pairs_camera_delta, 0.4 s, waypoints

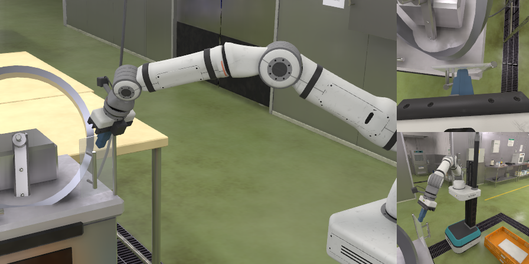R -259 28 1758, -39 66 64, 72 -21 66, 0. Camera 1694, 2 -94 -33

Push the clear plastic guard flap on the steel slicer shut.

position x=-3 y=-1 z=+3 rotation rx=-0.1 ry=+1.3 rz=+0.4
